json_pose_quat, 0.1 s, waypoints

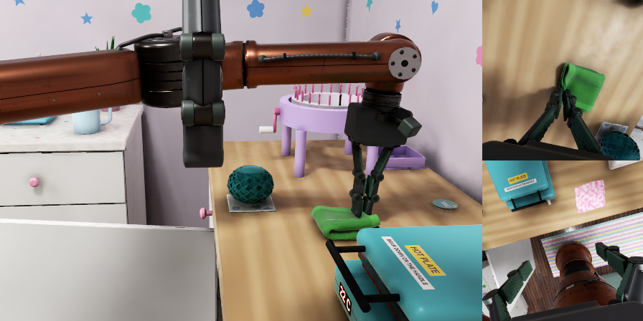R 510 26 1041, 0 0 -100, 0 -100 0, 138. L 805 450 796, -8 0 -100, -100 -2 8, 4. Camera 504 -363 1145, 9 95 -30, 100 -9 1
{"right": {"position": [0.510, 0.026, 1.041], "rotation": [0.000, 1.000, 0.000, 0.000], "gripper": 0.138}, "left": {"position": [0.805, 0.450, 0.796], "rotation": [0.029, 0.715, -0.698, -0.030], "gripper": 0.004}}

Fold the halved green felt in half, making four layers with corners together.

{"right": {"position": [0.510, 0.027, 1.041]}, "left": {"position": [0.792, 0.449, 0.823], "rotation": [0.029, 0.715, -0.698, -0.029], "gripper": 0.000}}
